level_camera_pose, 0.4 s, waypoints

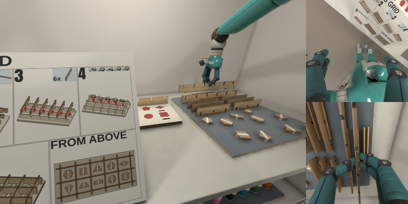R 321 166 601, 3 100 5, -26 -4 97, 0, tips 0 -8 143, 12 9 146, -12 9 146. L -273 -188 -41, 0 100 0, 70 0 72, 126, tips 0 75 145, 12 -74 147, -12 -74 147. Base. Head -46 25. Camera 266, 0 42 91, 100 0 0
R580541400503600505474496597000t500500500i500500500m500500500 L432453240500600500570500572126t500500500i500500500m500500500 B500500500 E500500

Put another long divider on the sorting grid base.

R547537385503600505476496597000t500519489i500484493m500484493
